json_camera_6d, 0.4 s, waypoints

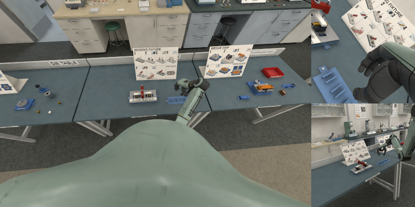R 203 -103 881, 0 43 90, -50 -78 37, 40, tips 19 26 149, 31 85 150, 9 86 150, -13 48 79. Camera 834, 0 -50 -87
{"arm": {"position": [0.203, -0.103, 0.881], "rotation": [-0.868, 0.448, -0.216, -0.497, -0.783, 0.374], "gripper": 0.040, "thumb": [0.019, 0.026, 0.149], "index": [0.031, 0.085, 0.150], "middle": [0.009, 0.086, 0.150], "ring": [-0.013, 0.048, 0.079]}}

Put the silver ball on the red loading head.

{"arm": {"position": [0.321, -0.068, 0.927], "rotation": [-0.997, 0.069, -0.043, -0.081, -0.905, 0.419], "gripper": 0.040, "thumb": [0.019, 0.026, 0.149], "index": [0.031, 0.085, 0.150], "middle": [0.009, 0.086, 0.150], "ring": [-0.013, 0.048, 0.079]}}
